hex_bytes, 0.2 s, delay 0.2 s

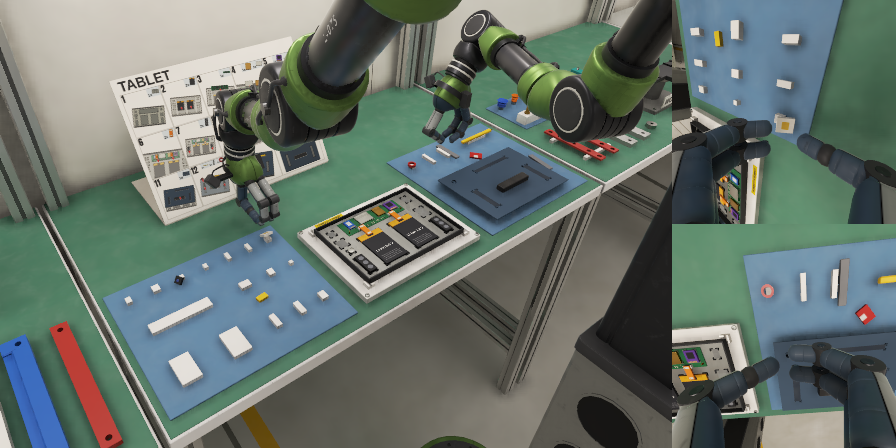R 252 619 1042, 0 100 0, 80 0 60, 8, tips 0 -13 129, 12 12 131, -12 12 131. L -135 692 837, 31 86 -41, -55 51 65, 24, tips 0 21 129, 12 -20 131, -12 -20 131. Base. Camera 722, 1 64 77, 100 -2 0

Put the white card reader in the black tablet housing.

800800800800800800EF68008008008008008008008008007F77F98868147FF801DC5800800800800800800800813800800800800
